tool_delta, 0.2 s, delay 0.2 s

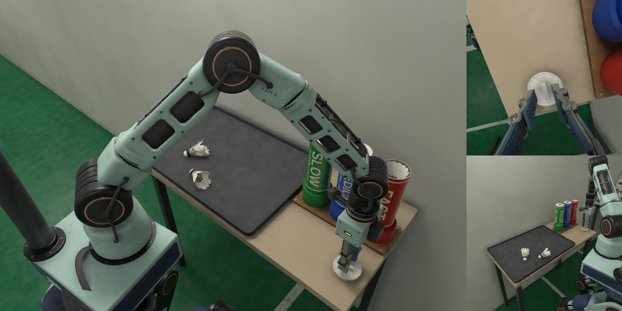R 235 795 501, 0 100 0, 69 0 73, 30. Camera 845, -4 66 75, 100 6 0

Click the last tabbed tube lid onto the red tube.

R501499513500500500500
